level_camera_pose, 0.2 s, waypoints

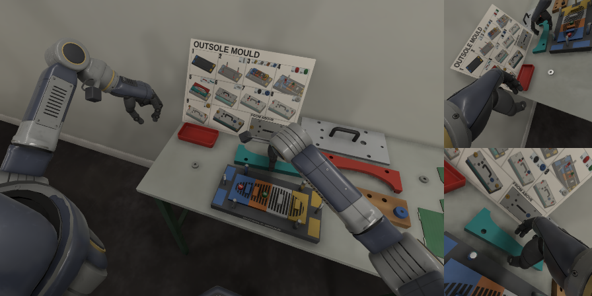R 161 562 422, 0 100 0, 25 0 97, 55, tips 15 12 124, 24 82 126, 6 82 125, -10 40 66, -21 39 60. L -221 444 484, 0 100 0, -91 0 -42, 24, tips 15 -27 125, 23 -66 125, 7 -66 125, -10 -40 66, -21 -39 59. Base. Camera 608, 0 77 64, 100 0 0
R540640356500600500525500597055t500500500i500500500m500500500r500500500l500500500 L445611371500600500409500458024t500500500i500500500m500500500r500500500l500500500 B500500500

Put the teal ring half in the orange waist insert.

R540642356m500499500l500500499 Lt500501500l500500499
